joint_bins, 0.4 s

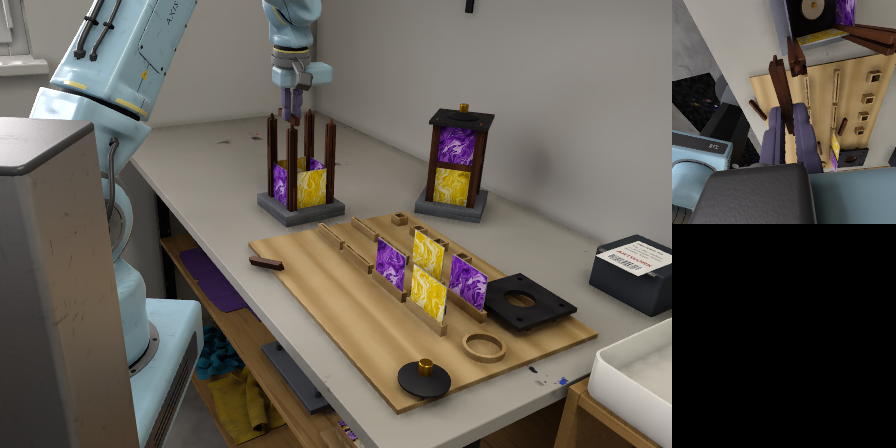R joints 31 32 15 92 -23 63 -65, 569 -189 236, 6 3 -100, 53 -84 1, 9. Torso joints 593. Base. Camera -494 -298 504, 91 1 -42, 3 -100 3

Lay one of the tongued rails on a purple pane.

112 148 128 90 119 148 130 0 128 128 128 128
